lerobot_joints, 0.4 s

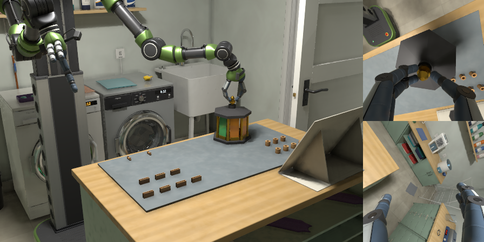R joints 2 51 73 15 -107 23, 845 -223 1348, 80 -4 -59, 53 -41 74, 126, tips 0 -75 146, 12 74 147, -12 74 147. L joints 40 34 62 -15 -65 -155, 552 644 1065, -6 -8 -99, 46 88 -10, 22, tips 0 22 145, 12 -18 145, -12 -16 145. Torso joints 841. Base. Camera 1947 -536 1573, -80 51 -32, 54 84 -2
{"right_j1.pos": 2.2, "right_j2.pos": 50.6, "right_j3.pos": 73.4, "right_j4.pos": 15.0, "right_j5.pos": -107.2, "right_j6.pos": 23.0, "right_grip.pos": 100, "right_thumb_x.pos": 0.0, "right_thumb_y.pos": -74.9, "right_thumb_z.pos": 145.6, "right_index_x.pos": 11.5, "right_index_y.pos": 73.7, "right_index_z.pos": 146.7, "right_middle_x.pos": -11.5, "right_middle_y.pos": 73.7, "right_middle_z.pos": 146.7, "left_j1.pos": 40.0, "left_j2.pos": 34.5, "left_j3.pos": 62.0, "left_j4.pos": -14.7, "left_j5.pos": -65.2, "left_j6.pos": -155.2, "left_grip.pos": 18, "left_thumb_x.pos": 0.0, "left_thumb_y.pos": 22.3, "left_thumb_z.pos": 144.6, "left_index_x.pos": 11.5, "left_index_y.pos": -18.3, "left_index_z.pos": 145.5, "left_middle_x.pos": -11.5, "left_middle_y.pos": -16.2, "left_middle_z.pos": 145.0, "t1.pos": 840.9, "forward.pos": 0.0, "left.pos": 0.0, "turn_left.pos": 0.0}

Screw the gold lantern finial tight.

{"right_j1.pos": 2.2, "right_j2.pos": 50.5, "right_j3.pos": 73.7, "right_j4.pos": 15.0, "right_j5.pos": -107.4, "right_j6.pos": 23.0, "right_grip.pos": 100, "right_thumb_x.pos": 0.0, "right_thumb_y.pos": -74.8, "right_thumb_z.pos": 145.6, "right_index_x.pos": 11.5, "right_index_y.pos": 73.6, "right_index_z.pos": 146.8, "right_middle_x.pos": -11.5, "right_middle_y.pos": 73.6, "right_middle_z.pos": 146.8, "left_j1.pos": 41.0, "left_j2.pos": 43.0, "left_j3.pos": 47.1, "left_j4.pos": -25.6, "left_j5.pos": -83.2, "left_j6.pos": -104.2, "left_grip.pos": 31, "left_thumb_x.pos": 0.0, "left_thumb_y.pos": 28.3, "left_thumb_z.pos": 145.3, "left_index_x.pos": 11.5, "left_index_y.pos": -27.3, "left_index_z.pos": 146.7, "left_middle_x.pos": -11.5, "left_middle_y.pos": -27.2, "left_middle_z.pos": 146.5, "t1.pos": 840.9, "forward.pos": 0.1, "left.pos": 0.0, "turn_left.pos": 0.0}
